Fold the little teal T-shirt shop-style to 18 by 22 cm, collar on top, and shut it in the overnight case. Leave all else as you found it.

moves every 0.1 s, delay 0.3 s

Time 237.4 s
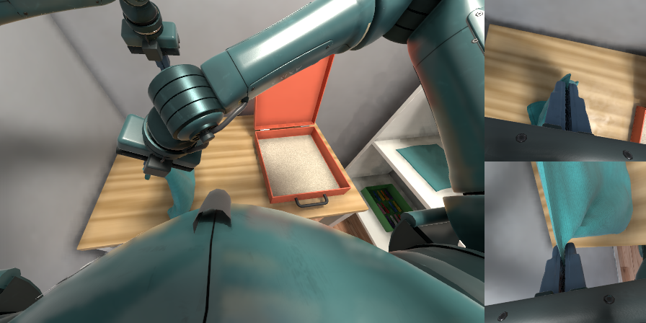C554 R451570297440578517580559510003e550506315 L441556374487589544599507514003e404510290

R523521503502500491500 L523521504501501495500
R523521502502500491500 L522520504501500495500
R523521502502500491500e502498499 L522521503501500494500e508508507
R523521503502501491500e502498499 L522520503501500494500
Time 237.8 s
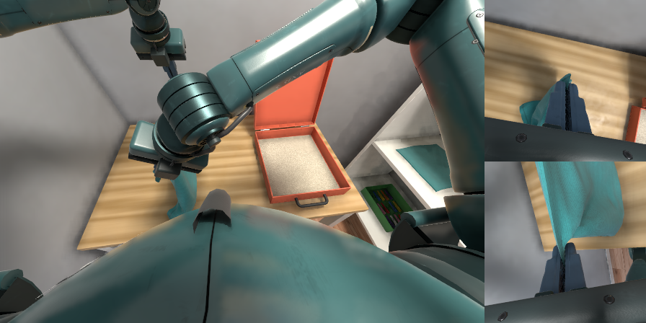C554 R458576298448583519585551511003e552507315 L448563375492589545599502514003e405512292

R523520504501501491500e501499499 L522521503501501495500
R523520505501500491500 L523521504502500495500
R523520505502500491500 L522520504502500495500
R524521503502500490500 L523520503501500494500
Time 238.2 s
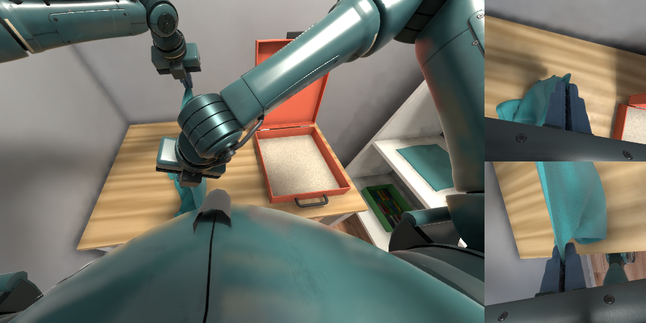C554 R467585300459589522591539512003e553507315 L457571377499589547599494513003e409516295

R523521502502500491500 L522519503501500495500
R523522502502500491500 L522520503501500495500
R523522503502500491500e497503501 L522522503501500495500
R523522503502500490500e495502501 L521522503501500494500
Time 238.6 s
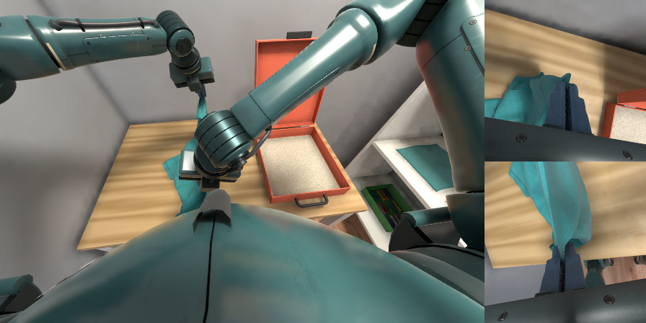C554 R476592301469592524595528513003e554508316 L465579378504588548598488514003e412521298

R522521504502501491500e495503501 L521520503501500495500
R521520503501501492500 L520518503501500495500
R514513502501500494500 L514511502
L505504501501500498500
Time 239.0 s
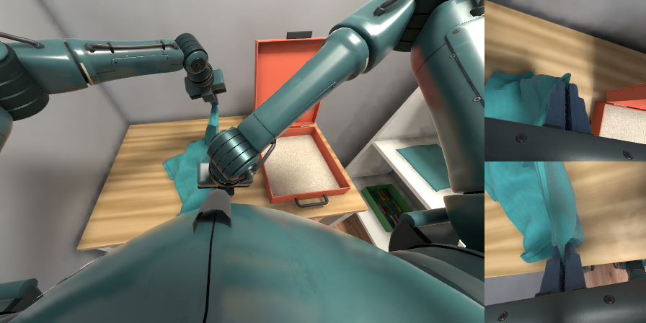C554 R487602303483595527598514513003e552509316 L476588380511586549597480514003e417527301

hold
hold
hold
hold
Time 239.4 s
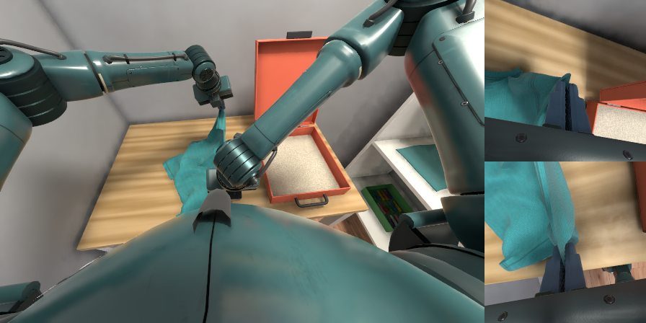C554 R489605303487595527599510513003e552510317 L478590380513586550596477513003e418529302

hold
hold
hold
hold
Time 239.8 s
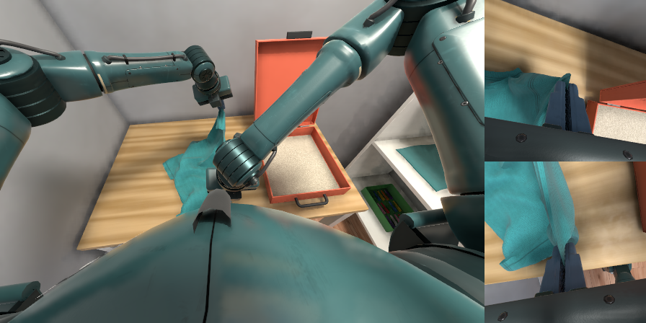C554 R489604303486595527599510513003e552510316 L478590380513586550596477513003e418529301

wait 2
R487484501499500506500 L488482502500500504500
R474469502498500512500 L476465504501500507500e493477495
R469463503498500515500 L471459504502500508500e491475494
R472468502498500514500 L472468503501499507500e491480493
R474473502499500512500 L474475503501499506500
R476479501499500510500 L475480503501500506500
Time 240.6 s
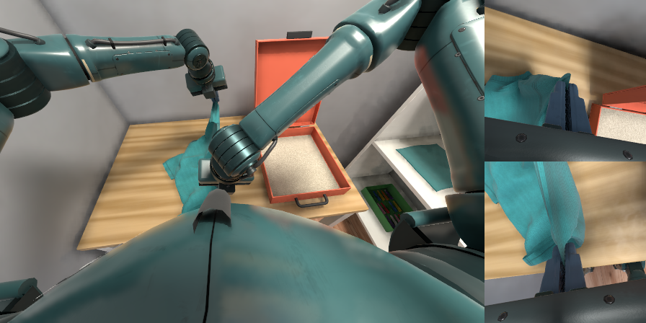C554 R481595304474593525596524513003e555508316 L470579381507586551598485513003e416523300

R477485501499500508500e497499500 L476487501501500505500
R479491501499500506500e493500500 L475493500500500504500
R480498500499500504500e488503501 L474503500500500503500
R480504500499500503500 L474510500500500503500
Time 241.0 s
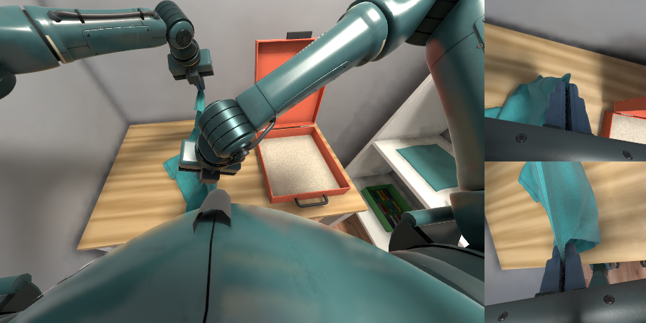C554 R470586304460589524592538512003e556507315 L460571382499585552599493514003e412518297

R481509500500500503500 L474518499
R483512500 L475523498500500502500
R487515499500500502500 L479525498
R492515499 L486524499500500501500
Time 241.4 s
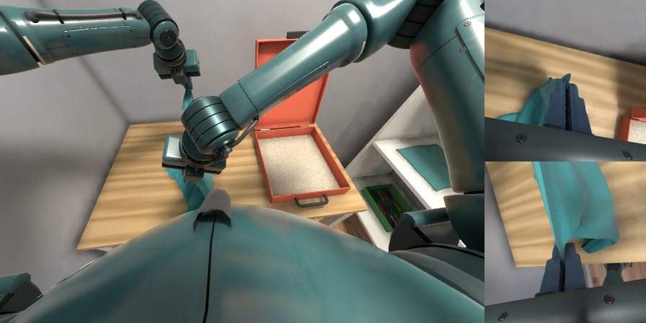C554 R462586304456587523590542512003e551509316 L449574381496585552599497514003e406519295

R498515499500500500500 L493523500e498508501
R501515500 L499522501e501508502
R503516501500500498500 L503521501e503509503
R505517501500500497500 L505522500500500499500e503510503
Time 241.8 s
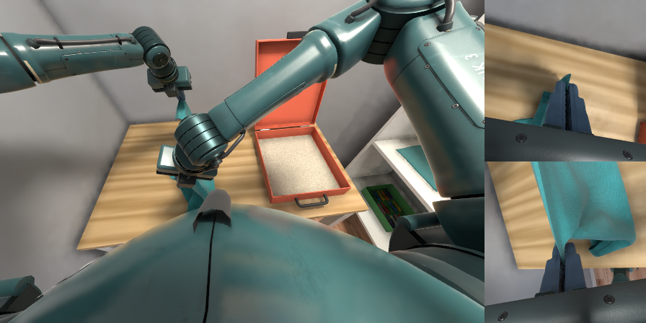C554 R458593304455586523589544512003e546514317 L442584381495585552599498514003e402524294

R508517501501500496500 L507521501500500498500e504511504
R511517501501500495500 L509522501500500497500e505511504
R513518501500500494500 L512522502501500497500
R515519501500500493500e496502500 L515523502501500497500
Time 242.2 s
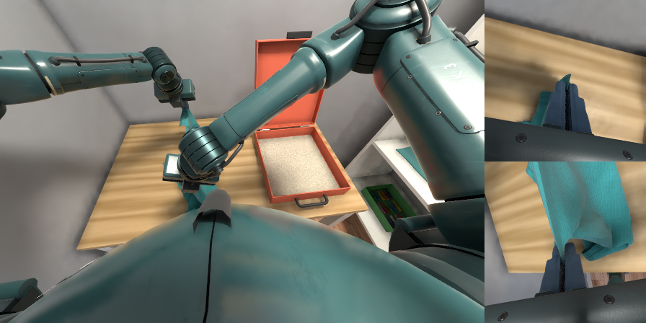C554 R460600304458588523591540512003e545518318 L444593381496586551599497514003e403528295

R517520502501500492500 L518522502500500497500
R520521502501500491500 L520523501500500496500
R523523503500500489500 L524523502501501495500
R525522503501500489500 L527523503501500495500
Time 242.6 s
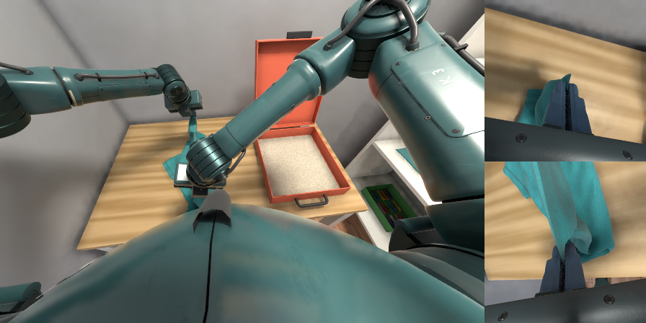C554 R466608305467591524594531512003e543519318 L450603382499586552599492514003e407533297

R528522504501500488500e497502500 L532523503501500494500
R531523503501500487500e494500499 L536523503501500494500
R534524504501500486500 L539524504500500493500
R537525504501500485500 L543524505501500493500
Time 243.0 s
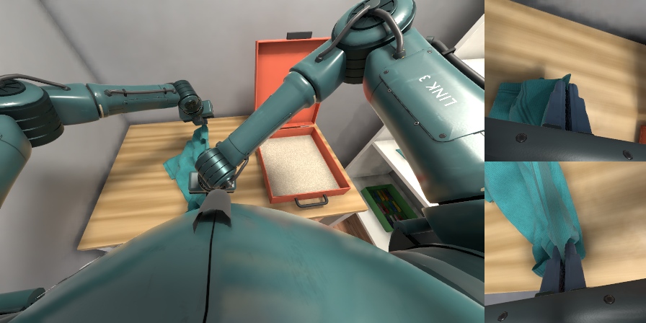C554 R478618307484595525598513513003e542521319 L463614383507585553598484514003e414540300

R541527504501500484500 L547524506501501492500
R541526503501500485500 L547522505501501492500
R527516502501500491500e503513502 L530514503501500495500
R510506500500500496500 L512505501
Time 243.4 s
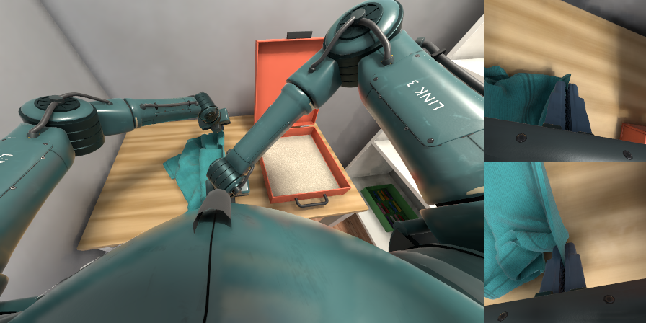C554 R494629308505596527599492513003e541524319 L482624386516583553596474513003e427549303

R501500500500500499500
hold
hold
hold
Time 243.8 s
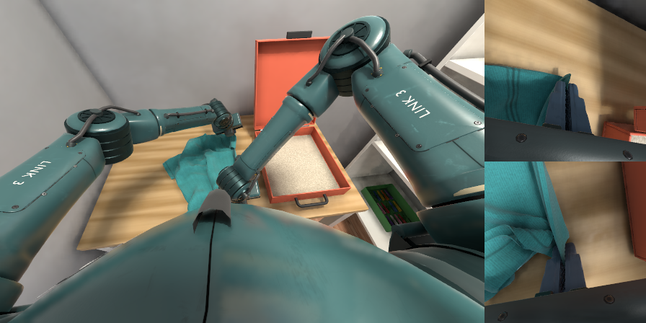C554 R499631309510596527598486513003e541527319 L487626386518582554595471513003e433553303

L504507501
L508514502
L508512501
hold
L500501500
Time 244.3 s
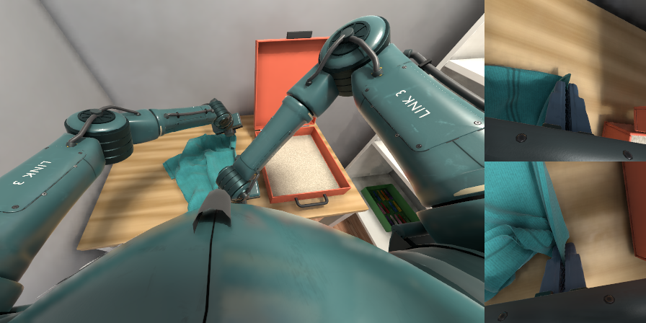C554 R499631309510596527598486513003e542527319 L488628386518583553595471513003e436556303

hold
hold
hold
hold
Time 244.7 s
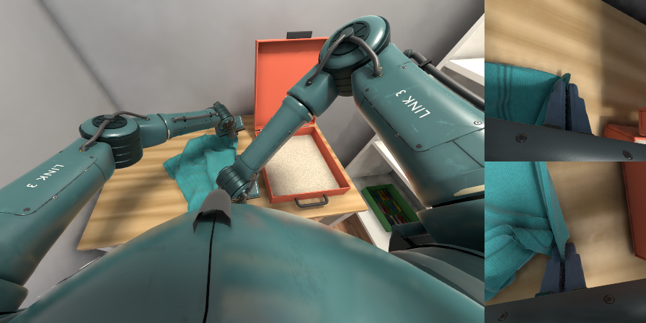C554 R499631309510596527598486513003e541527319 L489630387518582554595471513003e437556303

L502501500499500500539
L503501501
L504499501
L503498501
L501497501e501495501
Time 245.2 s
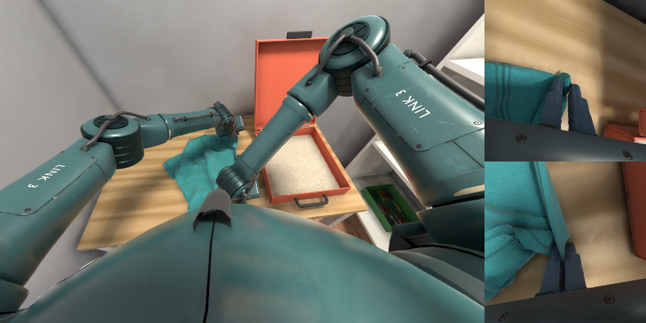C554 R499631309510596527598486513003e541527319 L490630387518583553595471513018e438556303

hold
hold
hold
L498493500499499502500
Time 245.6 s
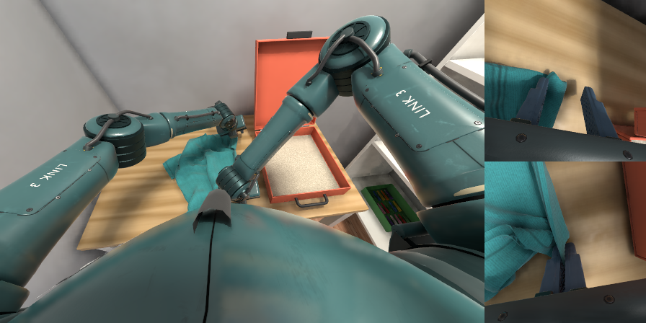C554 R499631309510596527598486513003e541527319 L491629387518583553595471513042e439555303

L495486501498497504500
L492483500498496506500
L488487497497495508500
L482493496496493509500
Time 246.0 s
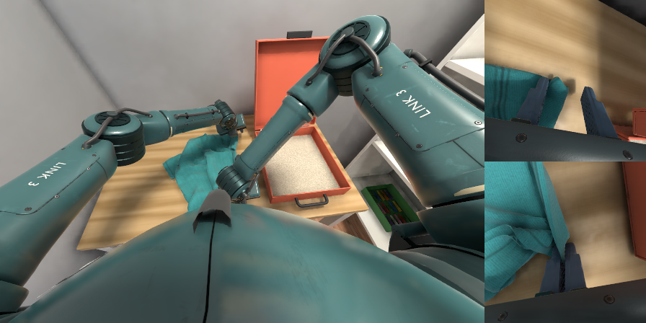C554 R499631309510596527598486513003e541527319 L490626387515584552595474515042e439553303

L477498494495492510500
L472502492495491511500
L472504491495491511500
L482504494497494508500
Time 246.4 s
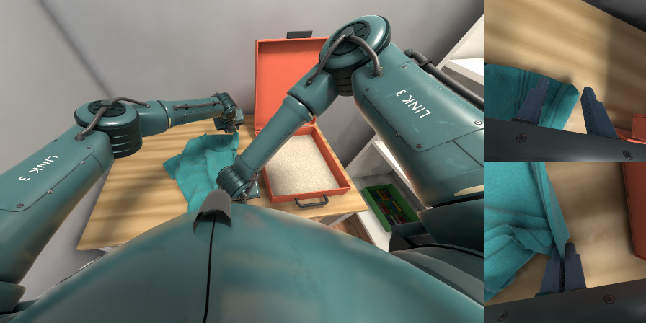C554 R499631309510596527598486513003e541527319 L481623385497588547596489527042e439549304

L493501498
hold
hold
L500506501499501499503
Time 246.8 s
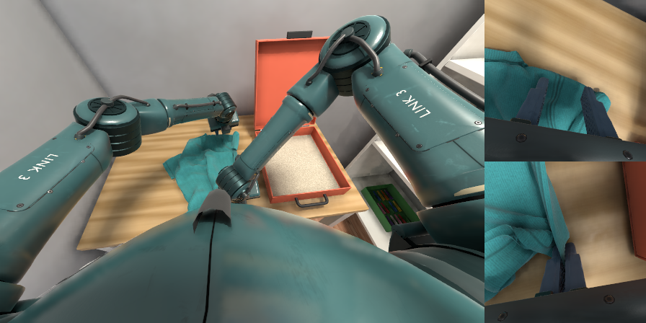C554 R499631309510596527598486513003e541527319 L475624383486589544594499534042e440549304

L500512503498503499500
L500516504497503499500
L501515504498503499500
L501514502
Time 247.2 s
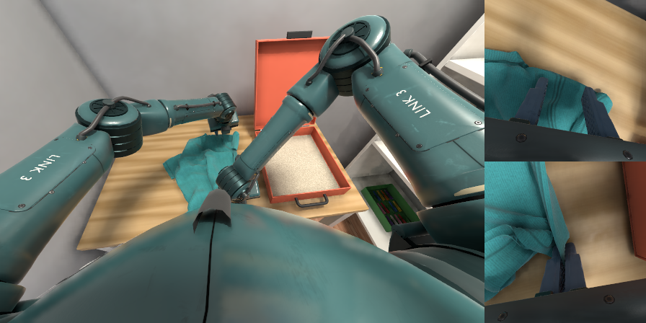C554 R499631309510596527598486513003e541527319 L475627384488590542595499531045e441551304

L500512501500501500500
L499508500
hold
hold
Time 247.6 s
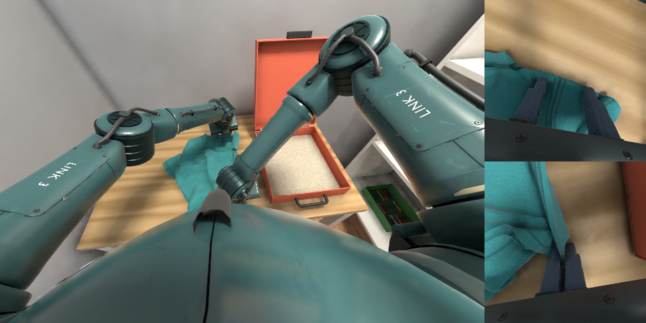C554 R499631309510596527598486513003e541527319 L475632384489591541596498529045e445555303

hold
L498502499500500500490
L497502499500500500490
L497502499500500500490
R500500500
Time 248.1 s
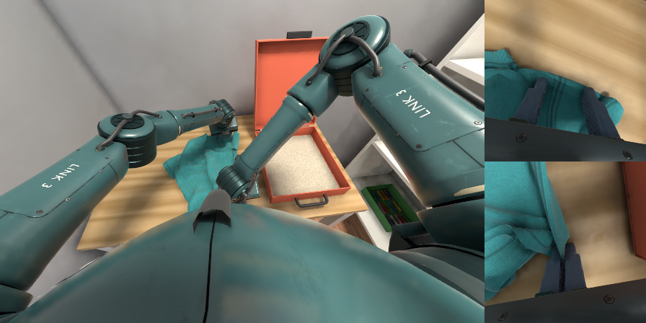C554 R499631309510596527598486513003e541527319 L475632385489590542596498529041e444555303

hold
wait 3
L497502499499500500490
L496502499
hold
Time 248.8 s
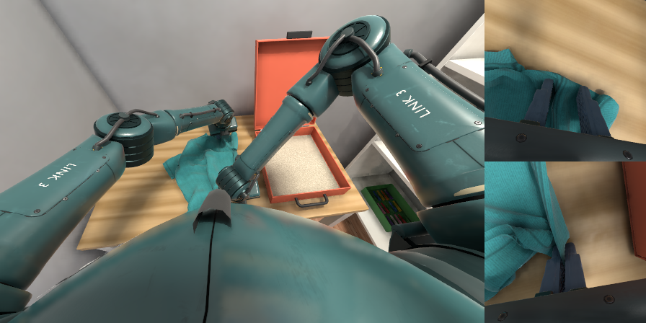C554 R499631309510596527598486513003e541527319 L474632384489590542596498529031e443555303

L499502499
hold
hold
hold
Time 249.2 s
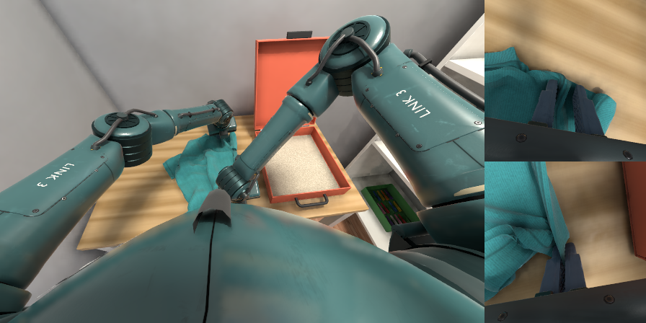C554 R499631309510596527598486513003e541527319 L473632384489590541596498529021e442555303

hold
L497502499500500500490
L495502499e497496501
L496502499e499497502
L498502499499499500497
hold
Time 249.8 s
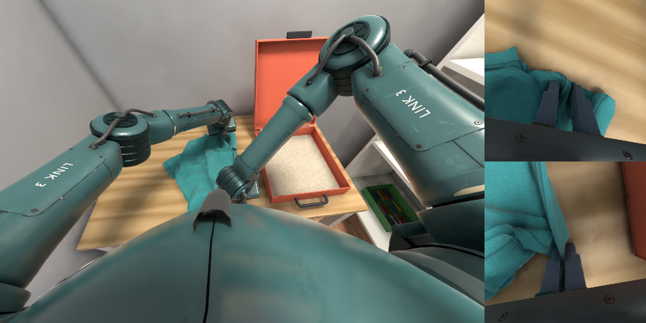C554 R499631309510596527598486513003e541527319 L473632384489590542596498529011e441555303

L499502499500500500503
hold
hold
hold
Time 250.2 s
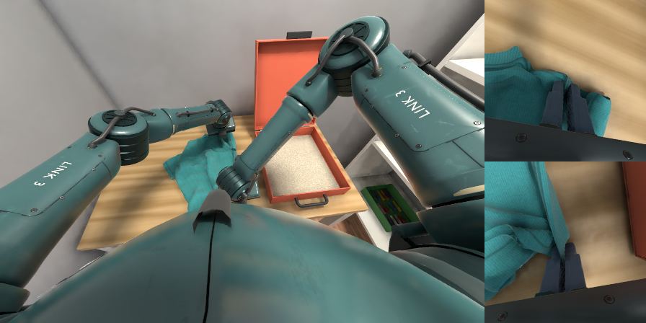C554 R499631309510596527598486513003e541527319 L472632384489590542596498529010e441554303

hold
L499502500499500500495
L498502499499500500495
hold
hold
